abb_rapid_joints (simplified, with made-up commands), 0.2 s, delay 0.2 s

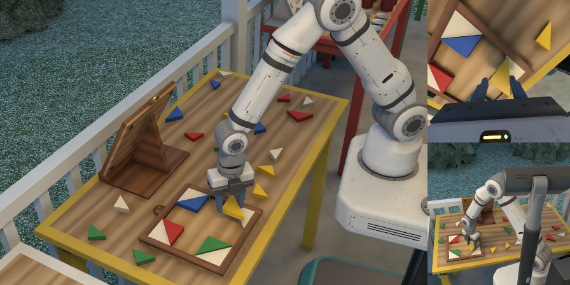R joints -36 32 119 0 29 88, 432 269 68, 0 0 -100, -79 -61 0, 48. Torso joints 505. Base. Camera 142 1140 960, 29 -75 -60, -94 -35 -1
MoveAbsJ [-35.9,32.0,118.6,-0.4,29.4,88.4], v10, fine, tool0;
g_MoveTo 47.5;
Set_torso [505.0];
Set_base [0.0,0.0,0.0];

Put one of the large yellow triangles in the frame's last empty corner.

MoveAbsJ [-36.1,34.5,118.4,0.0,27.0,88.2], v50, fine, tool0;
g_MoveTo 43.4;
Set_base [0.1,0.0,0.0];
